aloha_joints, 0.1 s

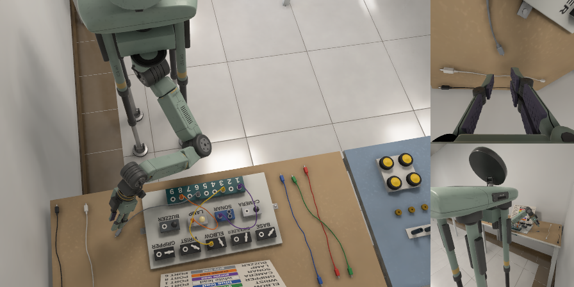R joints -28 55 57 115 124 96 -173, 739 -240 114, 35 -45 -82, 91 38 18, 30. Torso joints 606. Base. Camera 1098 -32 1533, -38 15 -92, 24 97 6
[-0.491, 0.963, 0.992, 2.007, 2.165, 1.684, -3.011, 0.25, 0.606, 0.000, 0.000, 0.000]

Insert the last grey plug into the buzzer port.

[-0.301, 0.743, 0.710, 1.995, 2.365, 1.783, -3.014, 0.25, 0.606, 0.000, 0.000, 0.000]
